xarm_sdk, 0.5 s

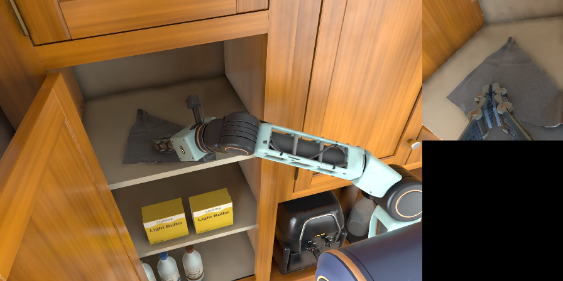R 445 414 1572, 69 53 -49, 58 -81 -6, 1. Camera -175 399 2070, 76 -14 -64, -24 -97 -7
arm.set_servo_cartesian([445.1, 413.5, 1571.7, -173.3, -60.4, 29.9])
arm.set_gripper_position(9)

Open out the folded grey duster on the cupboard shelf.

arm.set_servo_cartesian([446.8, 410.9, 1590.1, -173.2, -60.3, 29.9])
arm.set_gripper_position(0)
